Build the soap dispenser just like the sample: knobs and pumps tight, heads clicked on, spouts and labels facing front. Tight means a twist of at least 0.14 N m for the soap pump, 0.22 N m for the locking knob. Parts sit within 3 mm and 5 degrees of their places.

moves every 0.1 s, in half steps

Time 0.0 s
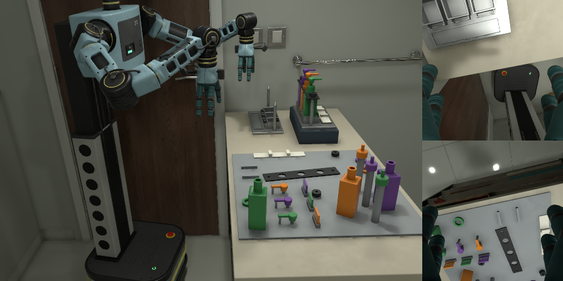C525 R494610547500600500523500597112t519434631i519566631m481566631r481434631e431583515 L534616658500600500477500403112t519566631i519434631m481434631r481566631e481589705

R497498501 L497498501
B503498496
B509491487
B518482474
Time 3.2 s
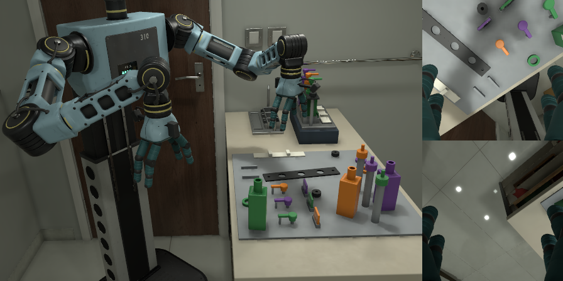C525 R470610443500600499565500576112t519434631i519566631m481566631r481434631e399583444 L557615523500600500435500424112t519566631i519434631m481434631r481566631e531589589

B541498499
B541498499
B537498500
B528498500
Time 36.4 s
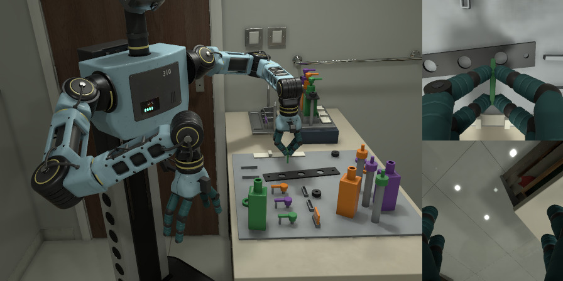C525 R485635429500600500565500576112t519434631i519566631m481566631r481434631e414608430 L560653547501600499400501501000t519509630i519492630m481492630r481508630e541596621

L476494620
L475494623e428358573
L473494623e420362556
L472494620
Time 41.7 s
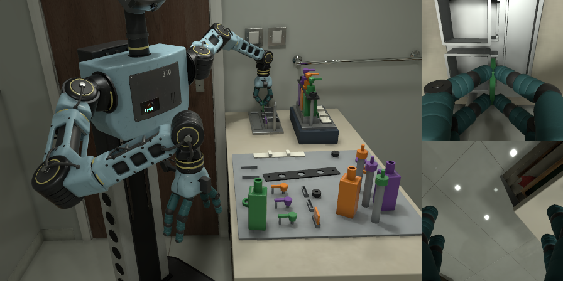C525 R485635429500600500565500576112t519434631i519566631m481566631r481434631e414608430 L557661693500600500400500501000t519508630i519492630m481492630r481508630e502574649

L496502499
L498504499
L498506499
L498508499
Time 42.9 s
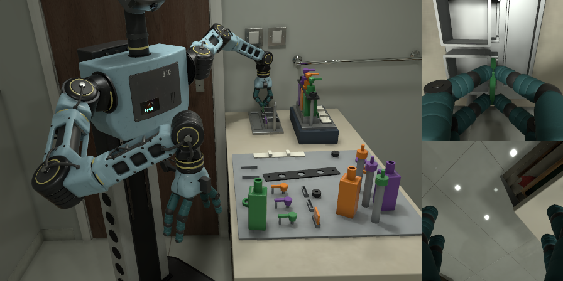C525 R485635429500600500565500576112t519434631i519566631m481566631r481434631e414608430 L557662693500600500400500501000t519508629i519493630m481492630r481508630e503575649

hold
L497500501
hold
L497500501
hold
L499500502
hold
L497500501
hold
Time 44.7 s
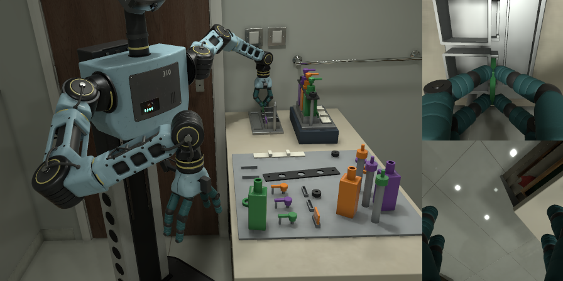C525 R485635429500600500565500576112t519434631i519566631m481566631r481434631e414608430 L557663693500600500400500501000t519508629i519493630m481492630r481508630e503575649

hold
hold
L498500499
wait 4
L497500501
L497504501
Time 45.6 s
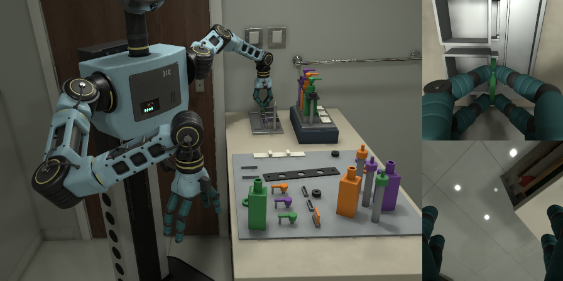C525 R485635429500600500565500576112t519434631i519566631m481566631r481434631e414608430 L557663693500600500400500501000t519508629i519493630m481492630r481508630e503576649

L497508501
L498510499t500489495r500478488
L498510499
L498512499
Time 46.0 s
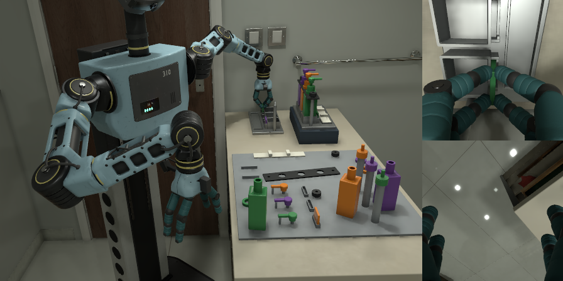C525 R485635429500600500565500576112t519434631i519566631m481566631r481434631e414608430 L557665693500600500400500501000t519509629i519493630m481492630r481508630e504577649

L498512499
L498510499
L498508499
L497508501
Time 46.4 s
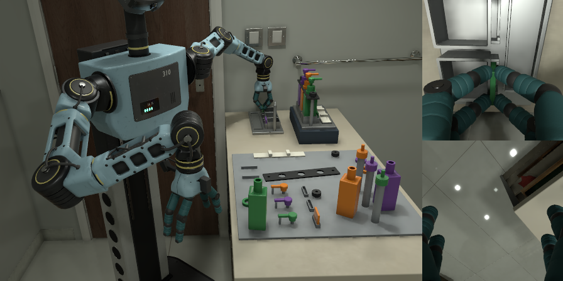C525 R485635429500600500565500576112t519434631i519566631m481566631r481434631e414608430 L557667693500600500400500501000t519509629i519493630m481492630r481508630e504578649

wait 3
Lt500490496i500518490m500518491r500481490
Lt500496498i500508496m500508496r500492496
Lt500501500i500499500m500499500r500501500
Lt500503500i500497500m500497500r500503500
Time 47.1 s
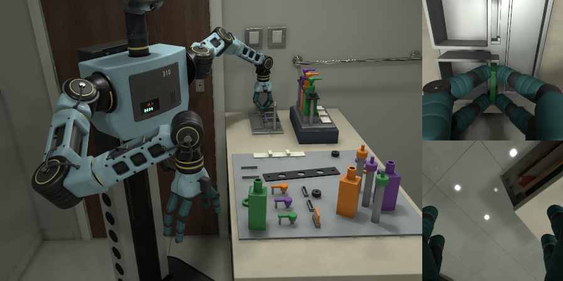C525 R485635429500600500565500576112t519434631i519566631m481566631r481434631e414608430 L557667693500600500400500501003t519510630i519491630m481491630r481510631e504578649

Lt500504500i500496500m500495500r500504500
Lt500510500i500490500m500490500r500510500
L498498499t500509501i500490501
Lt500506501
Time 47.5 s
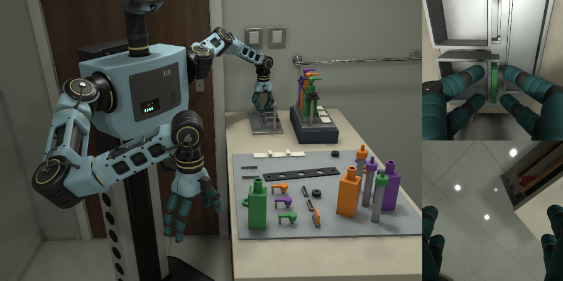C525 R485635429500600500565500576112t519434631i519566631m481566631r481434631e414608430 L557668693500600500400500501021t519519630i519482631m481482631r481518631e504578649

hold
hold
L496476499
L489452496
L460434482
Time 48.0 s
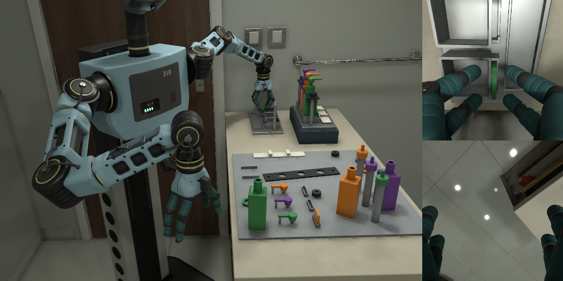C525 R485635429500600500565500576112t519434631i519566631m481566631r481434631e414608430 L557665693500600500400500501024t519520631i519480631m481480631r481520631e503576649

L429432461
L422444432
L433462402
L459478380
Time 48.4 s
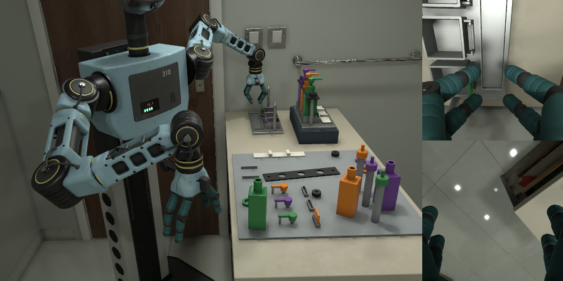C525 R484635429500600500565500576112t519434631i519566631m481566631r481434631e414608430 L546655684500600501400500501024t519520631i519480631m481480631r481520631e488563648

L479486369
L489490360e487440473
L492492357
L491494354
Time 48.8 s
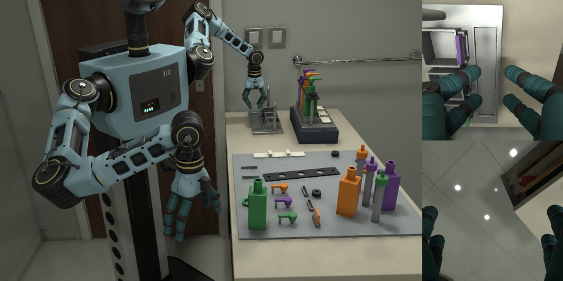C525 R485635429500600500565500576112t519434631i519566631m481566631r481434631e414609430 L544653661500600502400500501024t519520631i519480631m481480631r481520631e485552644

L491494354
L494494353
L498496355
L504500355
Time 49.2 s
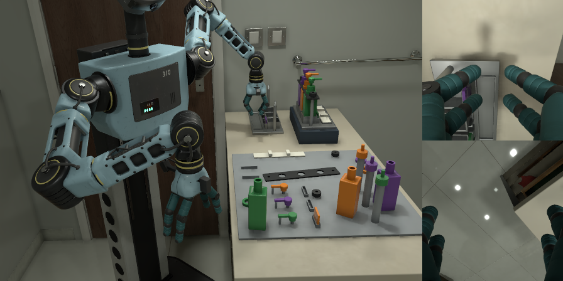C525 R485635429500600500565500576112t519434631i519566631m481566631r481434631e414609430 L543652637500600502400500501024t519520631i519480631m481480631r481520631e488544639

L509502359
L513500359
L517498360
L520498357
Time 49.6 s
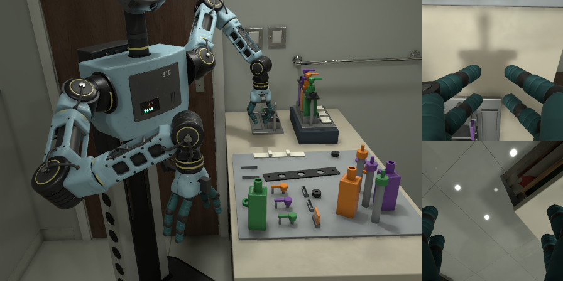C525 R485635429500600500565500576112t519434631i519566631m481566631r481434631e414609430 L545652613500600501400500501024t519520631i519480631m481480631r481520631e498542637

L522502358
L524504359
L525504361
L523502361
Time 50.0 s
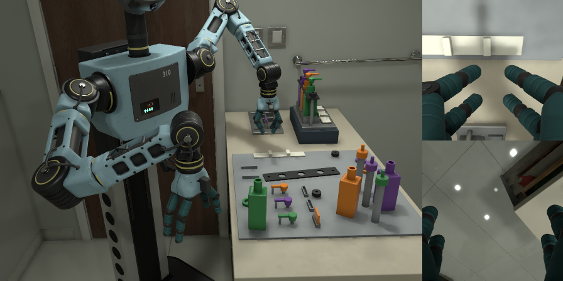C525 R485635429500600500565500576112t519434631i519566631m481566631r481434631e414609430 L550652590500600501400500501024t519520631i519480631m481480631r481520631e513549635

L521500362496500499500
L521498360
L523500361
L523504361
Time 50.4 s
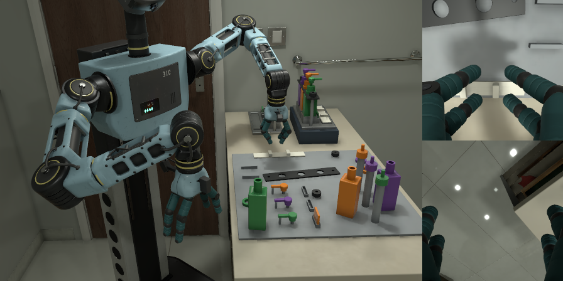C525 R485635429500600500565500576112t519434631i519566631m481566631r481434631e414609430 L554652566499600501400499502024t519520631i519480631m481480631r481520631e530569633

L522506363e568738422
L522506363e553712388
L521502360
L520500357
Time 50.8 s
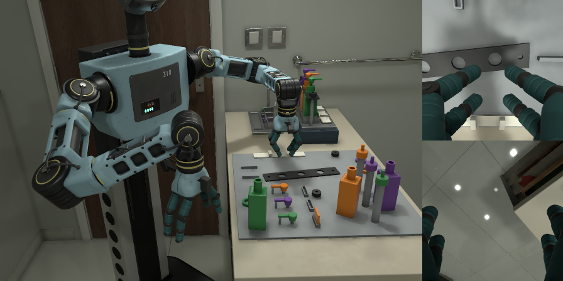C525 R485635429500600500565500576112t519434631i519566631m481566631r481434631e414609430 L558654543499600500400499500024t519520631i519480631m481480631r481520631e541605618

L518498357
L518498357e529534350
L518500357e524510353
L524500359e516496356
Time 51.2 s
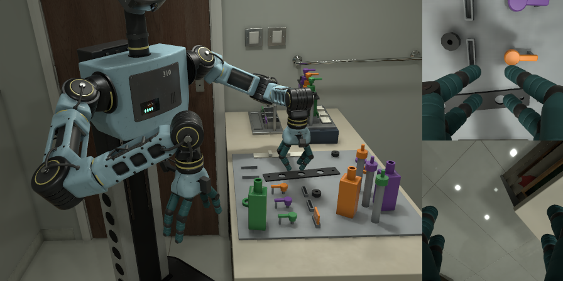C525 R485635429500600500565500576112t519434631i519566631m481566631r481434631e414608430 L561654522499600500400499500024t519520631i519480631m481480631r481520631e546615592

L526502360
L527502362
L525502361
L524512365
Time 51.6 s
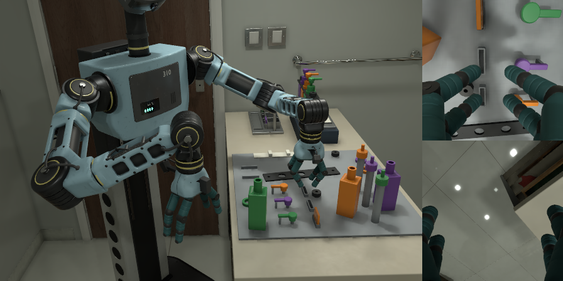C525 R485635429500600500565500576112t519434631i519566631m481566631r481434631e414608430 L566654495498600501400498501024t519520631i519480631m481480631r481520631e545613567

L521526377
L517544414
L510554454
L506542485
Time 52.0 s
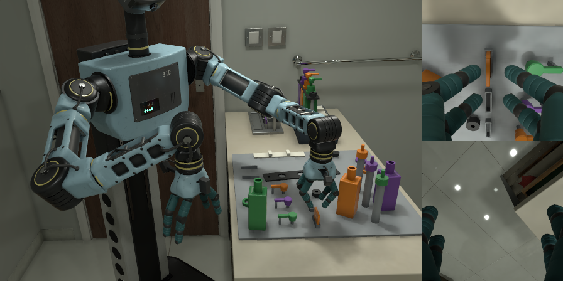C525 R484635429500600500565500576112t519434631i519566631m481566631r481434631e414608430 L569660479498600501400498501024t519520631i519480631m481480631r481520631e540609549

hold
hold
hold
L501500503
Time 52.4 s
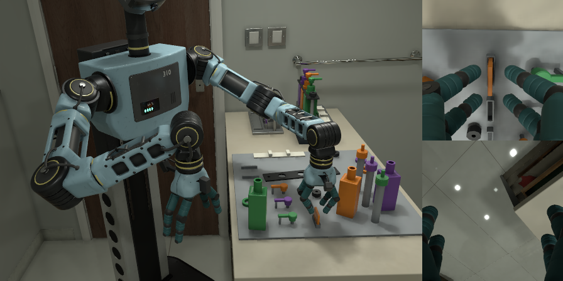C525 R484635429500600500565500576112t519434631i519566631m481566631r481434631e413608430 L569664478500600500400500501024t519520631i519480631m481480631r481520631e539610549

hold
hold
L502504505
L503512508
L503520508
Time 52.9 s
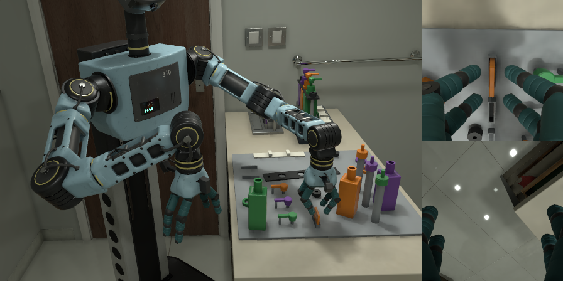C525 R484635429500600500565500576112t519434631i519566631m481566631r481434631e413608430 L570665478500600500400500501024t519520631i519480631m481480631r481520631e539610549

L503526508
L502524505
L500520504
hold
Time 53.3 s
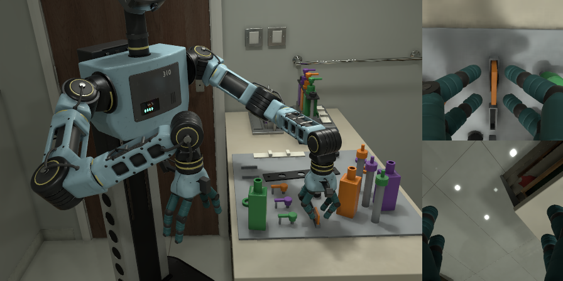C525 R484635429500600500565500576112t519434631i519566631m481566631r481434631e413608430 L570669479500600500400500501024t519520631i519480631m481480631r481520631e538611549

L499506504
hold
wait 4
L499498504
L500498506
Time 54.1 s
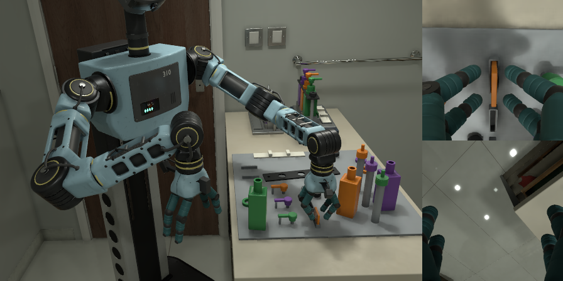C525 R484635429500600500565500576112t519434631i519566631m481566631r481434631e413608430 L570670479500600500400500501024t519520631i519480631m481480631r481520631e538611549

hold
hold
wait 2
Lt500496500i500505500m500504500r500496500
hold
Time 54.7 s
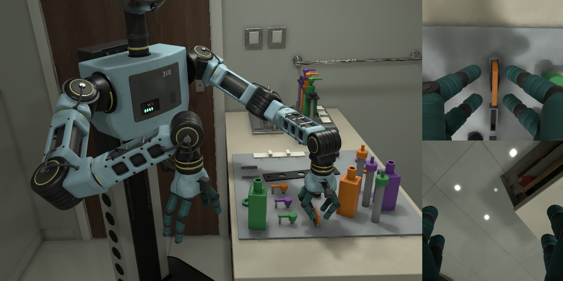C525 R484635429500600500565500576112t519434631i519566631m481566631r481434631e413608430 L571670479500600500400500501024t519520631i519480631m481480631r481520631e538611549

Lt500496500i500505500
Lt500496500i500505500m500504500r500496500
Lt500496500i500505500m500504500r500496500
Lt500496500i500505500r500496500
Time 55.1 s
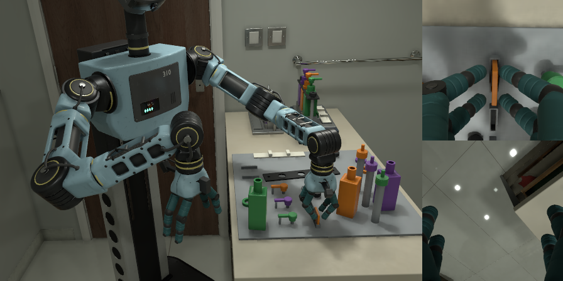C525 R484635429500600500565500576112t519434631i519566631m481566631r481434631e413608430 L571670479500600500400500501011t519514631i519487631m481486631r481515631e538611549

Lt500496500i500505500m500504500r500496500
Lt500496500i500505500m500504500r500496500
Lt500496500i500505500r500496500
Lt500501500i500501500m500504500r500496500
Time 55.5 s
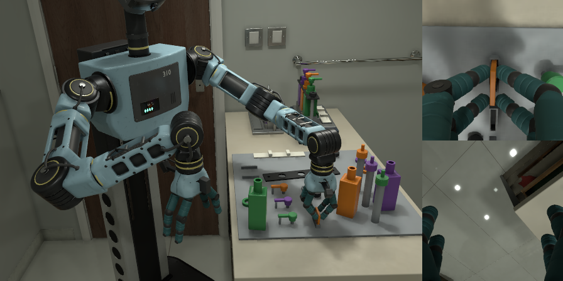C525 R484635429500600500565500576112t519434631i519566631m481566631r481434631e413608430 L571670479500600500400500501003t519510631i519491632m481490631r481510631e538611549

Lt500501500i500500499m500504500r500496500
Lt500496499i500506498m500503499r500497499
Lt500490496i500515493m500512494r500488494
Lt500484493i500523488m500520489r500479489
Lt500484492i500525486m500522487r500477487
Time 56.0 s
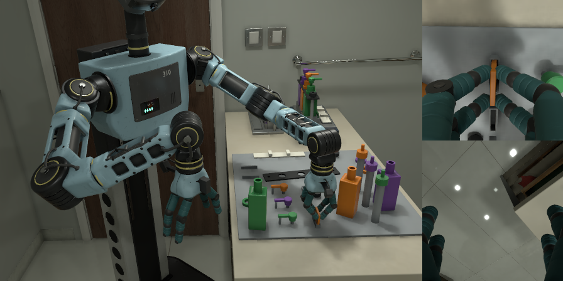C525 R484635429500600500565500576112t519434631i519566631m481566631r481434631e413608430 L571670479500600500400500501000t519509631i519493631m481492630r481508630e538611549

Lm500521488
L499496504
L497486503r500479488
L497470503
L495450502
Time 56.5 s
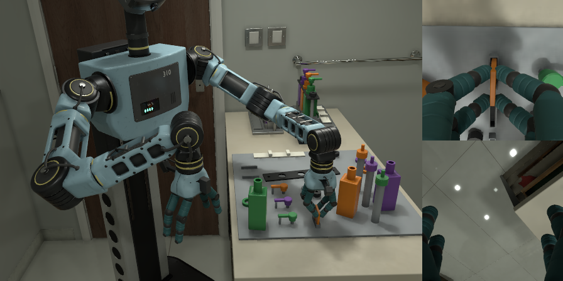C525 R484635429500600500565500576112t519434631i519566631m481566631r481434631e413608430 L570668479500600500400500501000t519509631i519493631m481492630r481508630e539611550

L494436510
L490436537e527492541
L485446571
L482464598
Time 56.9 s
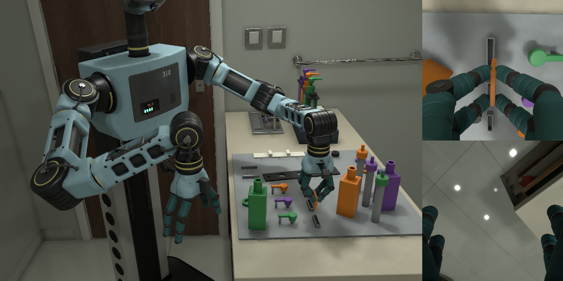C525 R484635429500600500565500576112t519434631i519566631m481566631r481434631e413608430 L569657486501600499400501501000t519509631i519493631m481492630r481508630e543610556

L480478615
L478490620
L478494620
L476498620
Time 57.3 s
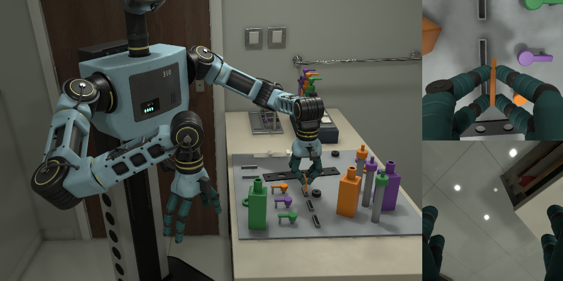C525 R484635429500600500565500576112t519434631i519566631m481566631r481434631e414608430 L565655505501600499400501501000t519509630i519493631m481492630r481508630e546615576

L476498620
L478496620
L477496622
L479494623
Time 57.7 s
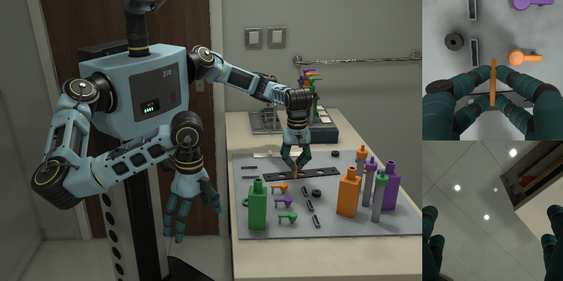C525 R485635429500600500565500576112t519434631i519566631m481566631r481434631e414608430 L562654525501600499400501501000t519509630i519493631m481492630r481508630e545614597

L479494623e480446621
L477496622
L477498622
L476498620
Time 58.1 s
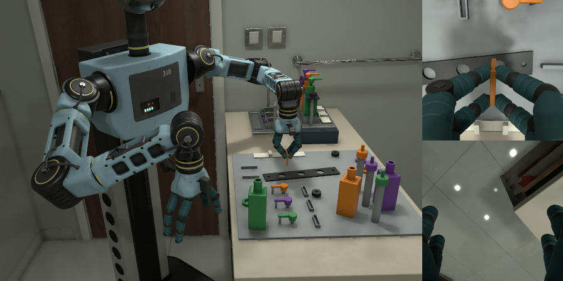C525 R485635429500600500565500576112t519434631i519566631m481566631r481434631e414608430 L559654543501600499400501501000t519509630i519493631m481492630r481508630e541603618

L476496620
L477494618
L477494618e437328555
L477494618501500503500e428342536
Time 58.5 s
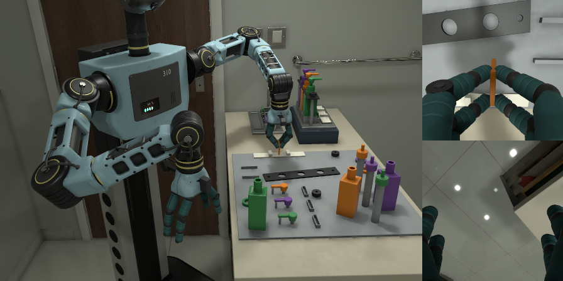C525 R485635429500600500565500576112t519434631i519566631m481566631r481434631e414608430 L555653565501600500400501502000t519509630i519493631m481492630r481508630e533576632

L479496619
L478496620
L479494619
L478494620
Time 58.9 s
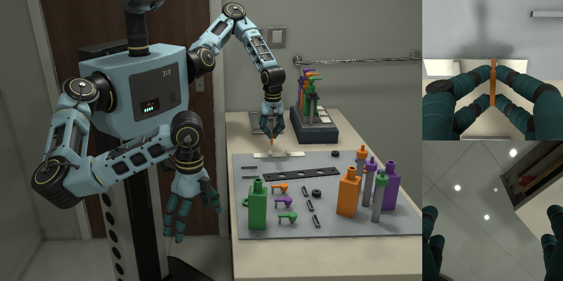C525 R485635429500600500565500576112t519434631i519566631m481566631r481434631e414608430 L552653585500600500400500501000t519509630i519493631m481492630r481508630e519554636

L481496619
L481496617i500525485m500520489r500480489
L482496616
L481496617
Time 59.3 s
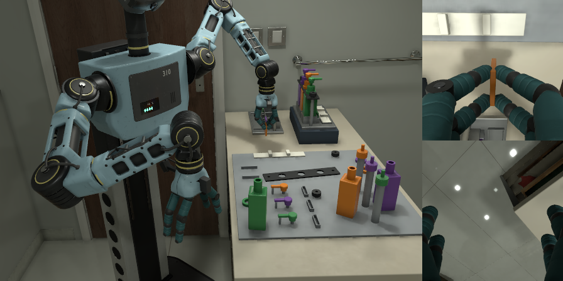C525 R485635429500600500565500576112t519434631i519566631m481566631r481434631e414608430 L549653605500600499400500501000t519509630i519493631m481492630r481508630e505545637

L479496619
L476496620
L479496619
L481496619
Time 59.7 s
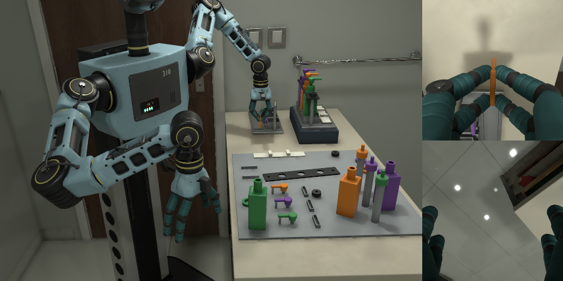C525 R485635429500600500565500576112t519434631i519566631m481566631r481434631e414608430 L545652625500600499400500501000t519509630i519493631m481492630r481508630e494543638

L485498619
L491502619
L494504618
L496502619
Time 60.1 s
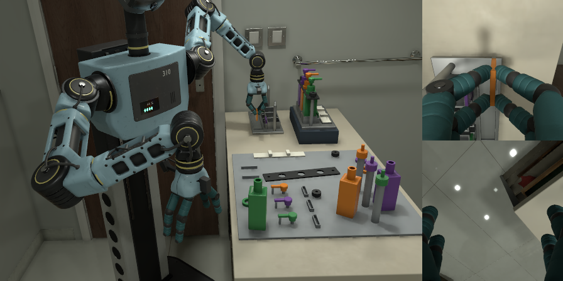C525 R485635429500600500565500576112t519434631i519566631m481566631r481434631e414608430 L544653645500600499400500501000t519509630i519493631m481492630r481508630e488546641

L498502620
L499502620
L505504618
L520512611
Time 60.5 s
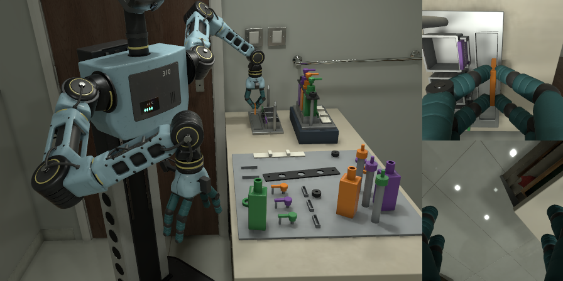C525 R485635429500600500565500576112t519434631i519566631m481566631r481434631e414608430 L545653665500600499400500501000t519509630i519493631m481492630r481508630e486552645

L539518597
L556528565
L564532534
L552534510
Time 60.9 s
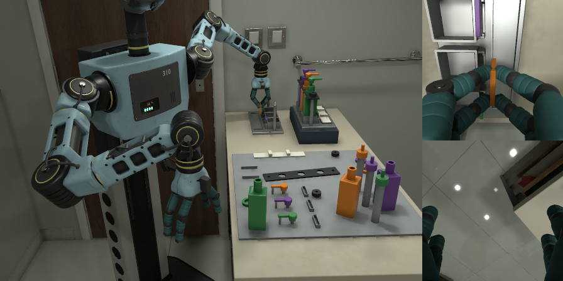C525 R485635429500600500565500576112t519434631i519566631m481566631r481434631e414608430 L553658676499600499400499501000t519509630i519493631m481492630r481508630e494562648

L534532501
L514522497
hold
hold
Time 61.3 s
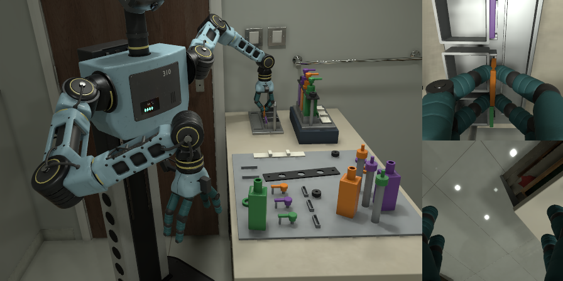C525 R485635429500600500565500576112t519434631i519566631m481566631r481434631e414608430 L556662676500600500400500501000t519509630i519493631m481492630r481508630e498565648

hold
hold
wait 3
L497498497
hold
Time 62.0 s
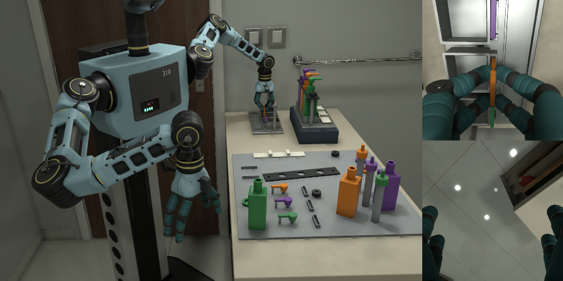C525 R485635429500600500565500576112t519434631i519566631m481566631r481434631e414608430 L557662676500600500400500501000t519509630i519493631m481492630r481508630e498565648

hold
hold
Li500526484r500481490
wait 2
L497498501
hold
L499500502
L497500501500498500500
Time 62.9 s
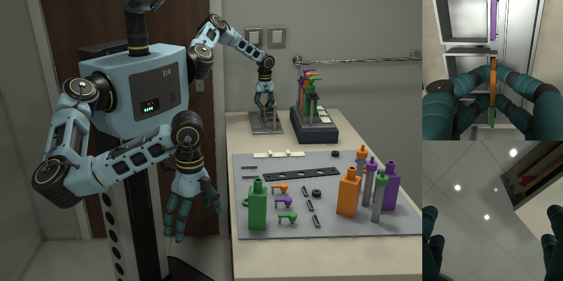C525 R485635429500600500565500576112t519434631i519566631m481566631r481434631e414608430 L557662676500600500400500501000t519509630i519493631m481492630r481508630e499565648

L497502501
hold
L498502499
hold
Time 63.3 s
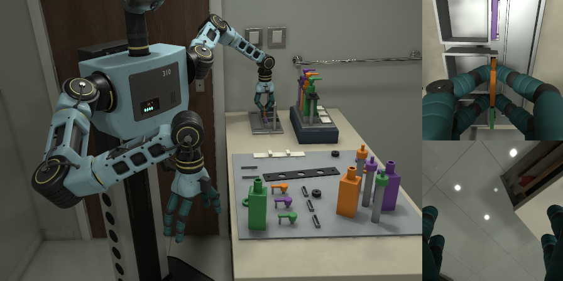C525 R485635429500600500565500576112t519434631i519566631m481566631r481434631e414608430 L557663676500600500400500500000t519509630i519493631m481492630r481508630e499565648

L498502499
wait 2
L496502499
L496504499
L496506499
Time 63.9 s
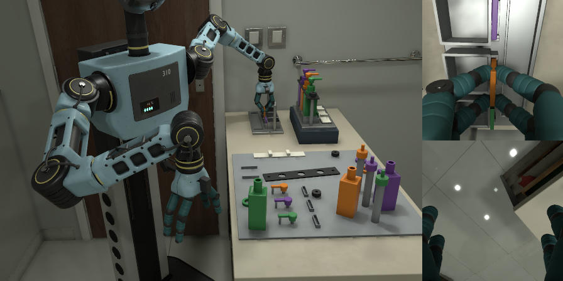C525 R485635429500600500565500576112t519434631i519566631m481566631r481434631e414608430 L557663676500600500400500500000t519509630i519493631m481492630r481508630e499566648

L498498499
Lm500519490
hold
hold
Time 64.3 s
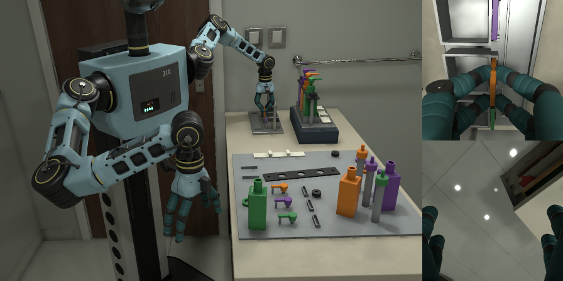C525 R485635429500600500565500576112t519434631i519566631m481566631r481434631e414608430 L557663676500600500400500500000t519509630i519493631m481492630r481508630e499566648

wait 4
L498500499
hold
L498502499500498500500
hold
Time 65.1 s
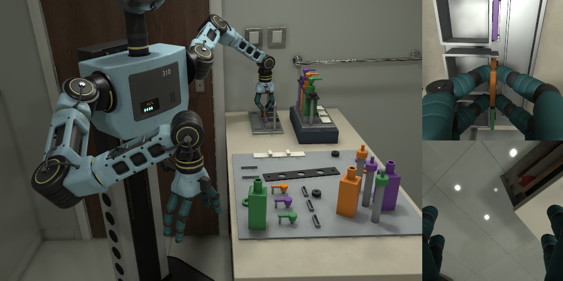C525 R485635429500600500565500576112t519434631i519566631m481566631r481434631e414608430 L557663676499600500400499500000t519509630i519493631m481492630r481508630e499566648

hold
L498500499500498500500
hold
hold
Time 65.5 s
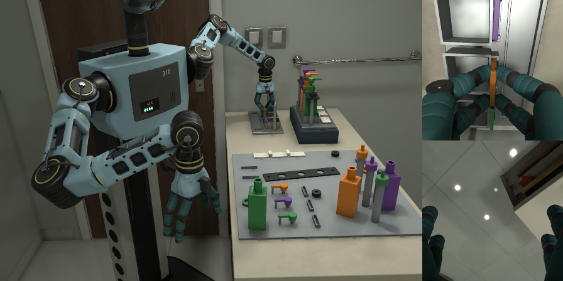C525 R485635429500600500565500576112t519434631i519566631m481566631r481434631e414608430 L557663676499600500400499499000t519509630i519493631m481492630r481508630e499566648

hold
hold
hold
Li500526483
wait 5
L498502499
hold
hold
L498498499501500498500
L497498501500502496500
L496498499500502494500
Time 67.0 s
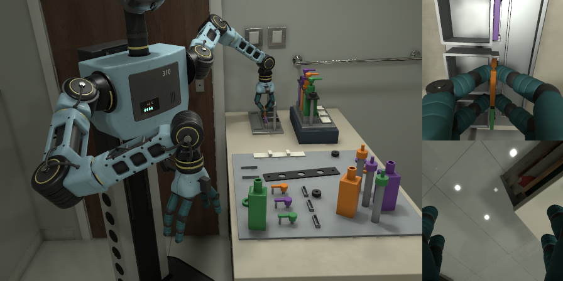C525 R485635429500600500565500576112t519434631i519566631m481566631r481434631e414608430 L557663676500600500400500499000t519509630i519493631m481492630r481508630e499566648

hold
L496496499500500496500
hold
hold
